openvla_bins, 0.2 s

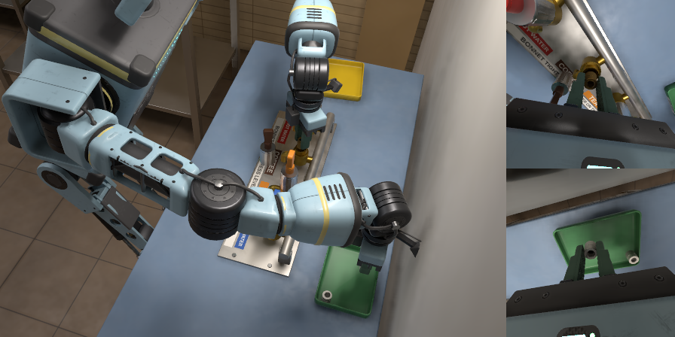R 241 201 1084, -1 63 77, -32 73 -60, 19. L 119 -70 1244, -1 63 77, 39 71 -58, 20. Base. Camera 1033, 0 -63 -77

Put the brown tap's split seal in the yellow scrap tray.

123 115 130 128 128 128 22 128 120 118 128 128 128 27 128 128 128
